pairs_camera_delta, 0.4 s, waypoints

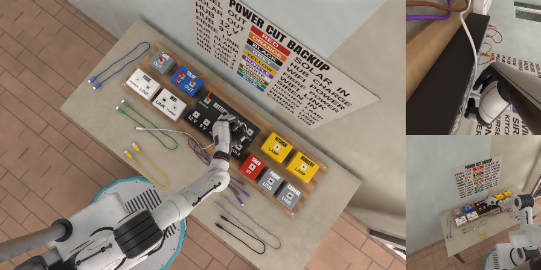R 163 -54 1210, 75 -43 50, -53 -84 9, 14, tips 25 41 155, 25 90 157, 9 63 103, -14 58 91, -31 57 81. Base. Camera 1277, 0 -15 -99

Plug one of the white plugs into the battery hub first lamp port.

position x=-4 y=+3 z=+0 rotation rx=+0.1 ry=+0.0 rz=+0.0 grip=-2 thumb thumb_x=+0 thumb_y=+1 thumb_z=-1 index index_x=+0 index_y=-1 index_z=+0 middle middle_x=+0 middle_y=+0 middle_z=+1 ring ring_x=+0 ring_y=+0 ring_z=+1 little little_x=+0 little_y=+0 little_z=+2 | base forward=+0 left=+0 turn_left=+0.0
